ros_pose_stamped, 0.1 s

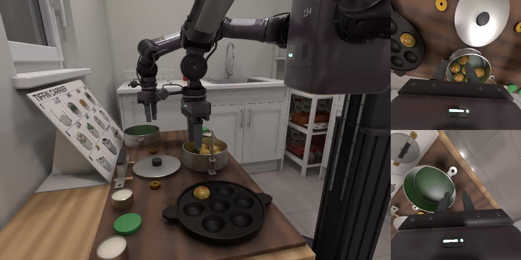R 625 -270 873, 0 0 -100, -43 -90 0, 30. L 434 57 889, 0 0 -100, 33 -94 0, 45. Base. Camera 428 645 1115, 1 -95 -31, -100 0 -2
right_pose: {position: {x: 0.6251, y: -0.2699, z: 0.8735}, orientation: {x: -0.976, y: 0.219, z: 0.001, w: 0.001}}
right_gripper: {position: 0.0300}
left_pose: {position: {x: 0.4341, y: 0.0567, z: 0.8890}, orientation: {x: -0.986, y: -0.167, z: 0.002, w: 0.002}}
left_gripper: {position: 0.0448}
base: {forward: 0.0000, left: 0.0000, turn_left: 0.000}

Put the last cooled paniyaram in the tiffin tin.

right_pose: {position: {x: 0.6250, y: -0.2691, z: 0.8741}, orientation: {x: -0.976, y: 0.219, z: 0.001, w: 0.000}}
left_pose: {position: {x: 0.4303, y: 0.1074, z: 0.8845}, orientation: {x: -1.000, y: -0.028, z: 0.002, w: 0.002}}
base: {forward: -0.0001, left: 0.0001, turn_left: 0.000}
